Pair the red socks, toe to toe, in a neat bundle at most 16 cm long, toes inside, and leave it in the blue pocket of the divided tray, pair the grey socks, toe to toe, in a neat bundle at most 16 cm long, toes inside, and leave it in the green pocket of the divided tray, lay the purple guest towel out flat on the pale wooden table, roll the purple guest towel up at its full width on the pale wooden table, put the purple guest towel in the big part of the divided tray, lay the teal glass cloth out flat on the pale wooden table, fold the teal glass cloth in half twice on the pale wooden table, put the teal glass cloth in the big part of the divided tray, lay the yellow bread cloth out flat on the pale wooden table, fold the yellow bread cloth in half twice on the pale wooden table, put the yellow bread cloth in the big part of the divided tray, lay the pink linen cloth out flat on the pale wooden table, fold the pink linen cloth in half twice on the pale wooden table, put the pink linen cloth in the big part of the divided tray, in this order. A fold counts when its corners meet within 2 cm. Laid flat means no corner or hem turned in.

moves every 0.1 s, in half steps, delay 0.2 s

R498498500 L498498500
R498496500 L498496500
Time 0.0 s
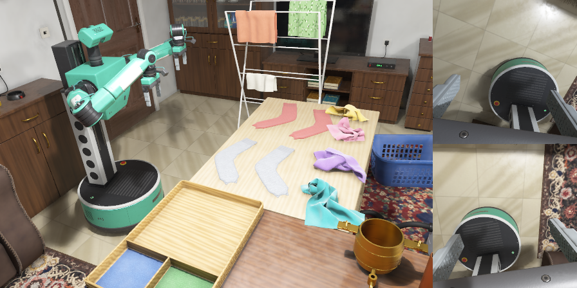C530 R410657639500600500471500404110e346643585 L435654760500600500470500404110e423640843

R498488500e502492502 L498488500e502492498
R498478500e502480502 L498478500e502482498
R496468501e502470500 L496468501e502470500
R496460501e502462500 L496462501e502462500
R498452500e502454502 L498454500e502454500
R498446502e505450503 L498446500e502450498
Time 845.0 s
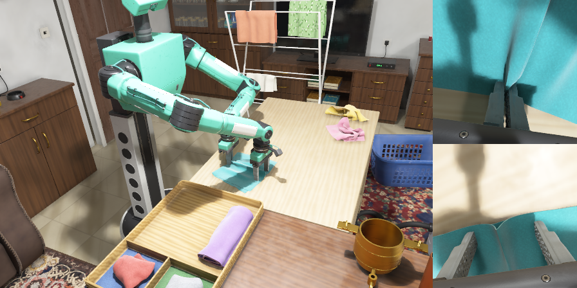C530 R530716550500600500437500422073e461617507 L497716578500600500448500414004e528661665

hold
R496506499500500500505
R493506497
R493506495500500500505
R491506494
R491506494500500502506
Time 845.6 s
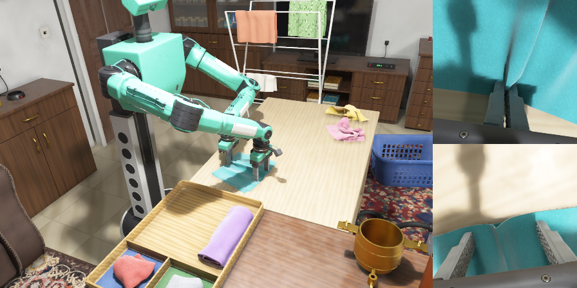C530 R530716550501600500438501422082e460617506 L497717578500600500448500414004e528661665

R491506494
R492506493500500500505
R492506493
R491506494500500500505
R491506494
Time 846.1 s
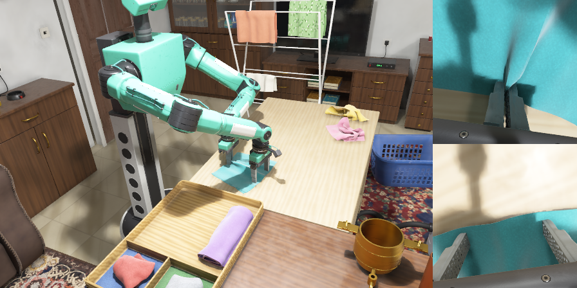C530 R529716548501600500438501422093e459617505 L497716578500600500448500414004e528661665

R492506493
hold
hold
R496506499
hold
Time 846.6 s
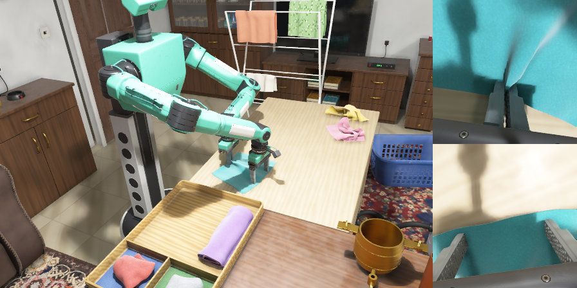C530 R528716547501600500438501422098e459616504 L497717578500600500448500414004e528661665

R496506499500500502490
R496506501500500502490
R498506500500502502490
R498506502
R499506504
R499506504
R499506504498500500490
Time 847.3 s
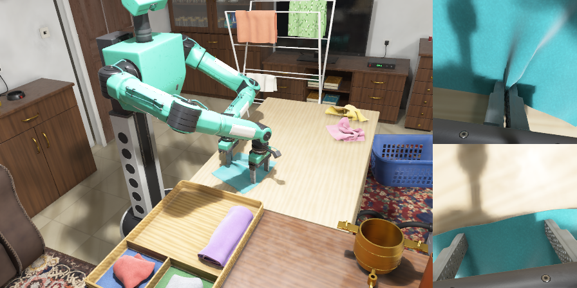C530 R529716548500600500437500422088e459617505 L497717578501600500448500414004e528661665

R499506504498500500490
R501506506500500502490
R499504504500500502490
R499506504500500500490
R499506504498500500490
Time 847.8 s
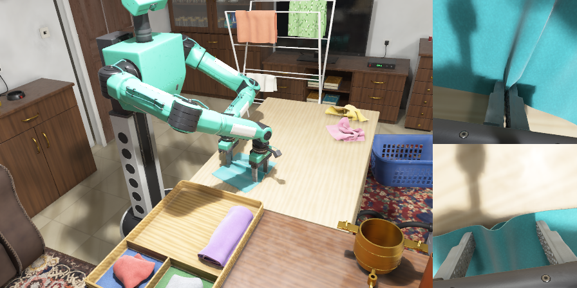C530 R529716548500600500437500422068e460617506 L497717578500600500448500414004e528661665

R499506504500500500490
R498506502500500502493
hold
hold
hold
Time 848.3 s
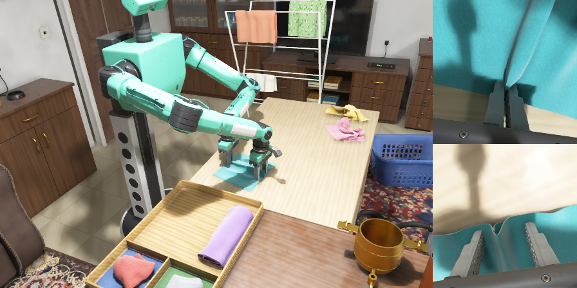C530 R530716549499600500437500422051e460617506 L497717578500600500448500414004e528661665

hold
hold
R496506501498498500490
R498506500498498498490
R498506502498498498490
R498506500500500500494
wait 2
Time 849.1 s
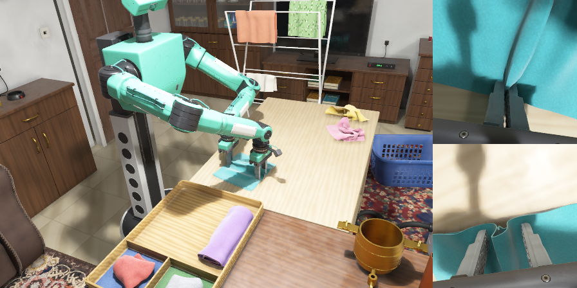C530 R530716549501600500438500422036e460617506 L497717578500600500448500414004e528661665

R496504501498500500492
R498506502
R498506502500500500503
hold
R496506501500500500490
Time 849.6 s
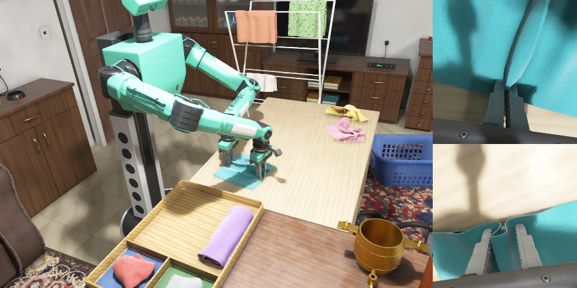C530 R530716549501600499438500422031e461617506 L497716578500600500448500414004e528661665

R497506503500500500490
hold
R498506500500500502503
hold
hold
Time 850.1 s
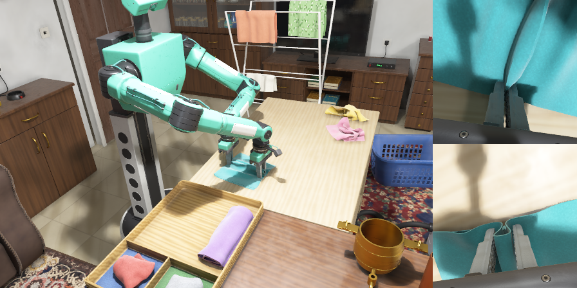C530 R530716549501600500438500422024e461617506 L497716578500600500448500414004e528661665

R498500500500500500490
R498500500500500500490
R498504500
hold
R498502500498500500492
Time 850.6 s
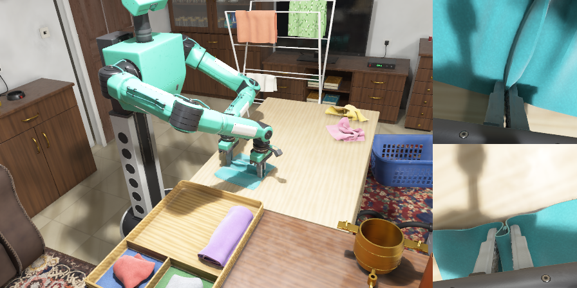C530 R530716549500600500438500422015e461617506 L497716578500600500448500414004e528661665

R496500501498500500492
R496498501500500500496
hold
R498500502500500500495
hold
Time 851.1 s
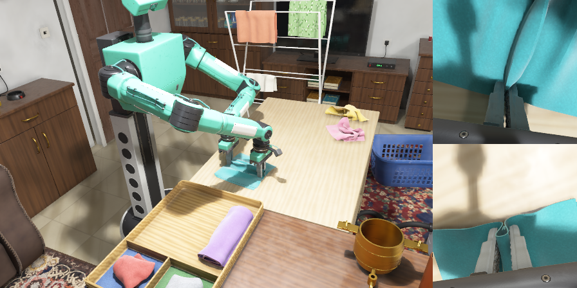C530 R530716549500600500438500422013e460617506 L497717578500600500448500414004e528661665

R498498502
hold
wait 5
R498490500 L498490502500502500500
R500480502500502500500 L497480503500506500500
R500468500 L496470501500508500500
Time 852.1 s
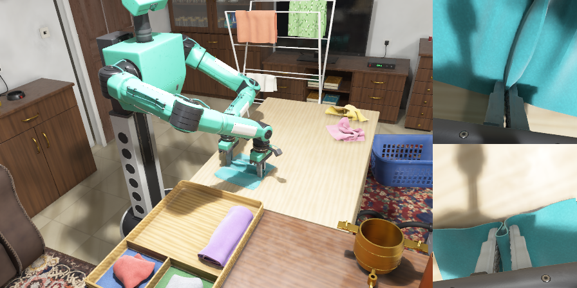C530 R530716550500600499438500422013e461616506 L497716578500600500448500415004e528660666

R498460500500502500500 L496464499500510500500
R497458497500504500500 L496458499500512500500
R497460497502504500500 L496456501500514500500
R497458497500504500500 L497458503500514500500
R495458497500504500500 L497460505500512500500
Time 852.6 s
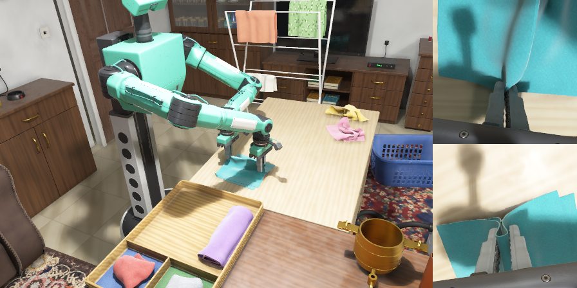C530 R530707549500600500436500423013e459611504 L497707578500600500440500420004e531656664

R494466499500504500500 L497466503500510500500
R496476499 L497476503500508500500
R496486499 L497486503
R498494500 L498494502500502500500
hold
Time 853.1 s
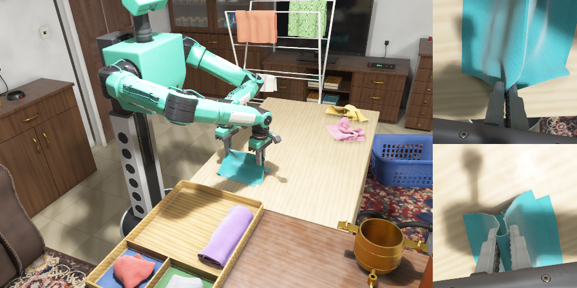C530 R529699548500600500434500425013e457607502 L496700579500600500434500425004e532653664

hold
hold
R498506502 L498504500
R498514502 L498512498500498500500
R498524502 L500522498500496500500
R498530502500498500500 L500528498500494500500
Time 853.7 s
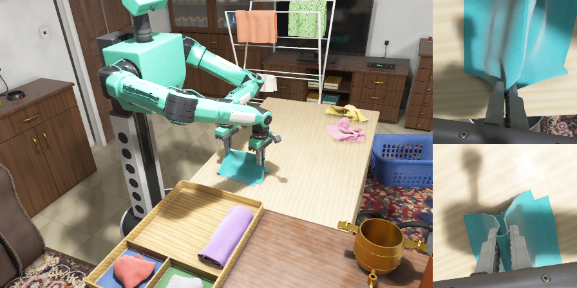C530 R529700549500600500434500425013e458608503 L496700579500600500433500425004e532653663

R497532503 L502532500500494500500
R499530504500498500500 L502532500500494500500e497508503
R499530504 L502532500500494498500
R498528502500498498500 L502530500
R498522500500498498500 L500526500498496500500
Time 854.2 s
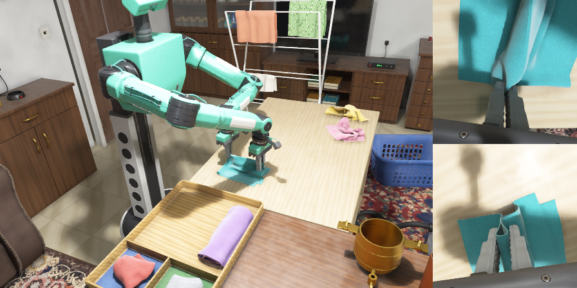C530 R529708549500600500435500424013e459613504 L497708578500600500437500422004e531656664

R498516502 L500518500
R498508502 L500510500500498500500
hold
hold
hold
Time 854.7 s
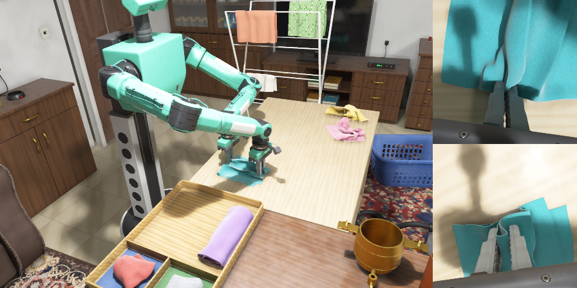C530 R529713549501600500436500424013e459616505 L497714578500600500440500420004e529658664

R498496500500498500515 L498500502
R498496502500498500532 L497502503
R498494502 L497504505
R498492502498500500540 L499506504500498500500
R500484502 L498506502
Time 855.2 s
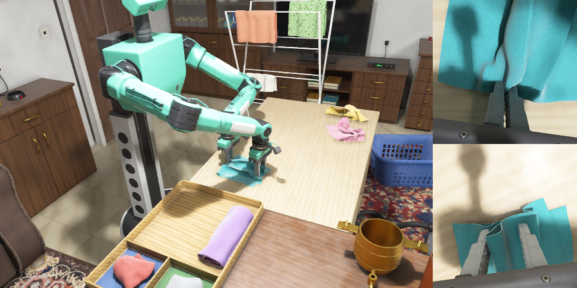C530 R529713549500600500436500423045e459615505 L497714578500600500440500420004e529659665

R500478502500498500523e505484503 L498506500
R500474502e502482502
R498476500500500500500e500488500 L498502502
R500484500
hold
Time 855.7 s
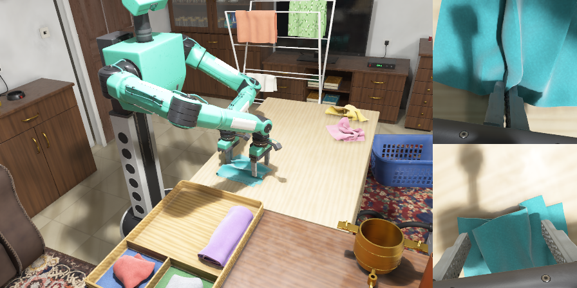C530 R530707549500600500437500423090e459611505 L497715578500600500440500420004e529659665

hold
hold
R498492498500502500500 L498496500498500500514e504508499
R497484497500506500500 L498492500498502500537
R494476489500512500500 L498482502500508500500
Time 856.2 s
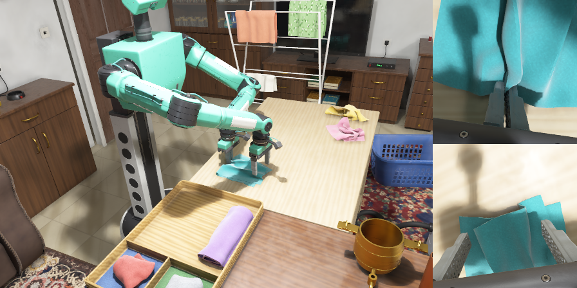C530 R530707549500600500436500423090e459611504 L497716578500600499440500420013e529659665

R490470480500520500500 L500464502500514500520
R479470468500528500500 L501446506500522500500
R473470461500534500500 L504434511500528500505
R476480464500534500500 L508448517500532500500
R482492475500532500500 L510470516500536500506
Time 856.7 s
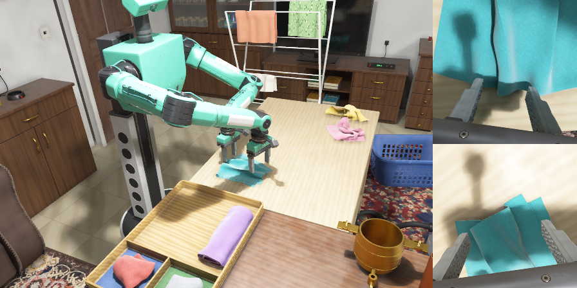C530 R526700543500600500422500437090e454607499 L498705579500600499429499430060e532654666

R482498483500530500500 L516482517500536500500
R479498488500530500500 L518486519500536500505
R474496491500530500500 L522488518500536500500
R472496496500530500500 L524488517500538500505
R473496500500528500500 L526490517500538500500
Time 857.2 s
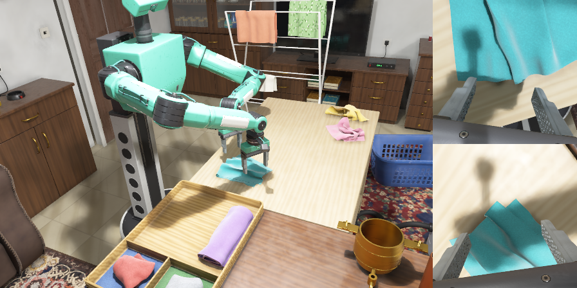C530 R521699538500600500408500461090e448606494 L502700584500600499410499456071e536648670

R474496503500528500500e491492494 L528494517500536500505e512474518
R475498505500530500500 L530494514500536500500
R475498505500530500503 L529492512500536500505
R473498508500528500500 L526492509500538498500
R473498508500528500495 L522496506500538500504
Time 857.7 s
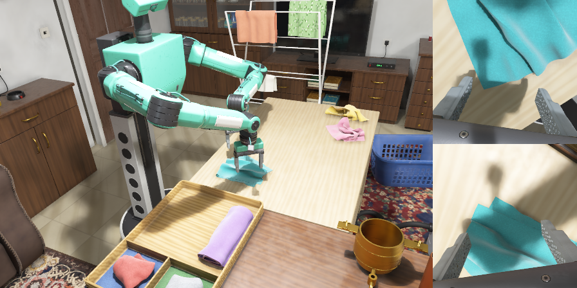C530 R514699538500600500401500487092e445604491 L510698587499600499401499488086e539642675

R473500510500530500500 L521498504500536500500
R478502511500530500500 L521498502500536500504
R478506511500528500500 L521500502500536498500
R474508512500528500500 L519500502500536500504
R472508512500530500500 L522500499500536500500
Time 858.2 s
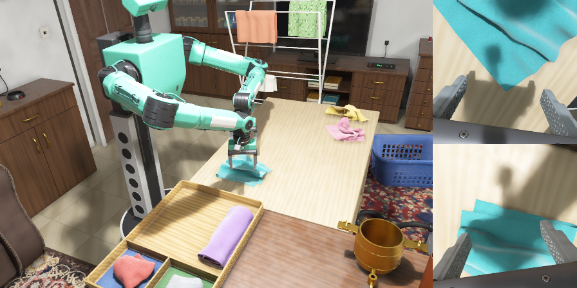C530 R508700541500600500401500513087e442604490 L516698588499600499402500522094e541639677

R470508515500530500500 L524498499500538500504
R472510514500530500500e498504498 L524498497500538498500
R472510514500528500500e500502500 L524500497500536498505e505484495
R470512515500528500500 L523502495500536500500
R468514515500528500500 L523500493500534500500
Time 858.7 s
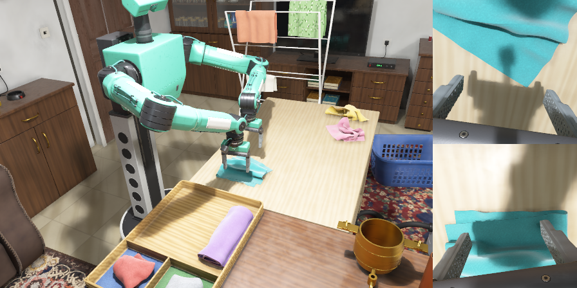C530 R501702544500600500408500539087e441605488 L522699587499600500415500553107e542636678

R472514512500524500500 L519502492500530500500
R481510508500518500500 L513502493500522500500
R489504506
R495500503
hold
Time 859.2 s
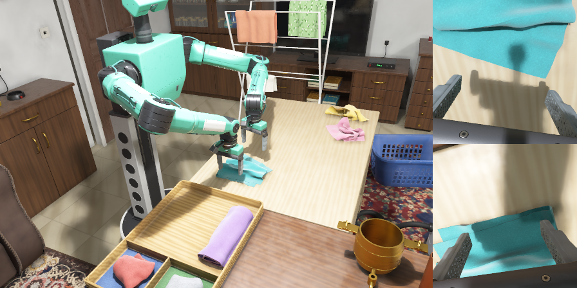C530 R496706547500600500417500555087e439607488 L527699585499600500429499571107e542634676

hold
R493510506500504500503
R488522513500510500500
R486526513500510500497
R490522510500508500500
R490520508500506500506
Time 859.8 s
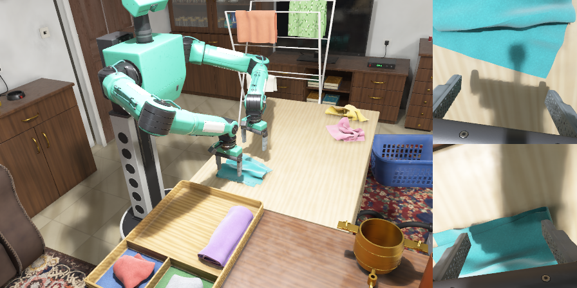C530 R494709548500600500419500559090e440609488 L527699585499600500429499570107e542634676

R493516508500502500513
R493514506
R493512506500500500503
R493512506
R495512503
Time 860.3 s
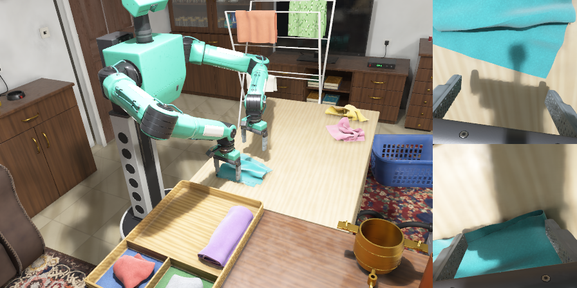C530 R493713550500600500421500561102e441612489 L527699585499600500429499570107e542634676

R497508503
hold
hold
hold
R498498500
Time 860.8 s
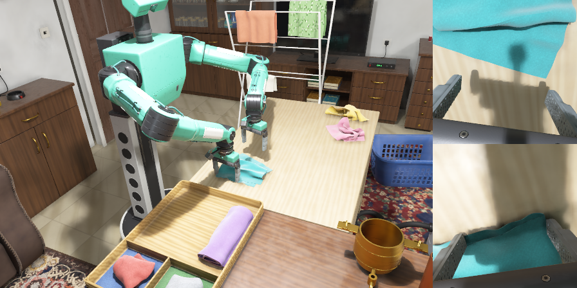C530 R492716550500600500421500561102e441614489 L527699585499600500429499570107e542634676

R500500498
R500502498
R498504500
R497504503500500500504
R495504503
R495504503500500500504
R493504504 L500498500500502500500
